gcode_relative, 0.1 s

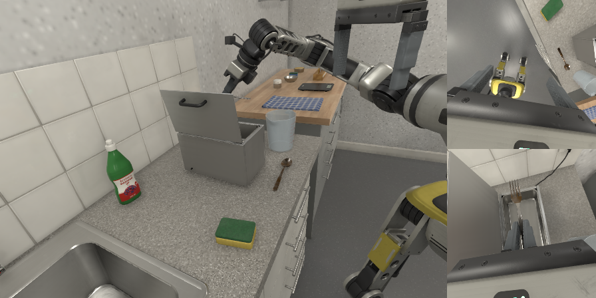R 464 -457 294, 44 -45 -77, -71 -71 0, 9. L 339 -41 402, 0 0 -100, 0 -100 0, 110. Camera 654 280 504, -18 -86 -48, -96 27 -11

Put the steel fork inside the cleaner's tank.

T1 G91 G1 X5.0 Y-4.1 Z-17.6 A0.0 B0.0 C0.0 S0.0
